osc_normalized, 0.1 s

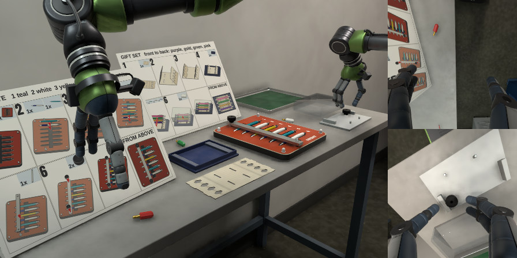R 445 -195 53, 2 6 -100, 27 96 7, 49, tips 0 -33 145, 12 33 146, -12 33 147. L 224 843 187, -1 0 -100, -100 2 1, 126, tips 0 75 145, 12 -74 147, -12 -74 147. Base. Camera -320 1050 449, 76 -55 -34, -58 -81 -1

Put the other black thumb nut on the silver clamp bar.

[0.001, 0.004, 0.000, -0.001, -0.003, 0.270, 0.27, 0.000, 0.008, -0.003, 0.000, 0.000, 0.000, 0.000, 0.000, 0.000, 0.000, 0.000, 0.000, 0.000, 0.000, 0.000, -1.00, 0.000, 0.000, 0.000, 0.000, 0.000, 0.000, 0.000, 0.000, 0.000, 0.000, 0.000, 0.000]
